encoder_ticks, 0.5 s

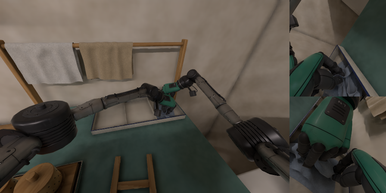R joints 70 26 -34 51 81 -78 -78, 677 -197 43, 27 6 -96, 15 98 10, 0, tips 14 38 125, 24 48 125, 6 49 125, -10 43 58, -22 41 52. L joints 90 0 -90 58 92 -41 -40, 589 -184 23, 34 -6 -94, -3 100 -7, 0, tips 13 -40 125, 25 -49 125, 6 -53 125, -10 -43 56, -22 -42 51. Torso joints 241. Base. Head -6 26. Camera 149 -9 423, 83 -9 -55, -10 -100 1
2849,2344,1657,2633,2967,1163,1158,0,14,38,125,24,48,125,6,49,125,-10,43,58,-22,41,52,3071,2053,1021,2713,3095,1577,1588,0,13,-40,125,25,-49,125,6,-53,125,-10,-43,56,-22,-42,51,241,0,0,2048,1984,2341

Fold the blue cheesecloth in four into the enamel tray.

2849,2344,1657,2630,2967,1163,1157,0,16,48,122,22,44,123,6,45,124,-11,42,57,-21,41,52,3068,2042,1022,2698,3096,1577,1582,1,17,-58,118,22,-41,122,6,-45,121,-10,-43,56,-21,-41,51,241,0,0,2048,1984,2342
